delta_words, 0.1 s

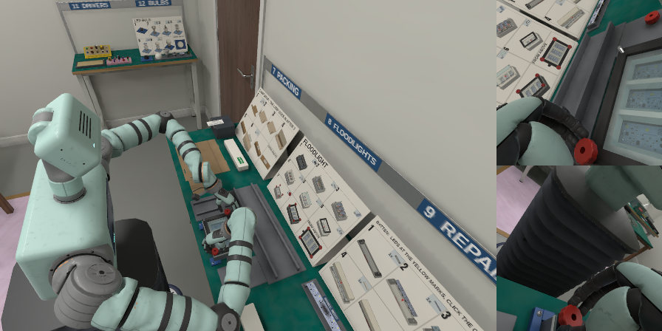R -84 862 504, 0 100 0, -100 0 8, 20, tips 13 23 104, 18 55 105, 4 56 104. L -54 863 681, -2 100 0, -97 -1 23, 30, tips 13 -18 104, 18 -61 105, 3 -61 105. Base. Camera 920, 3 67 74, 100 -4 0

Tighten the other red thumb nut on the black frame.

R left 1 cw 26 close 15t501509498i499493498m500499500 L right 3 up 1 ccw 27 tipright 1 close 8t500496500i500503500m500504500 B500500500
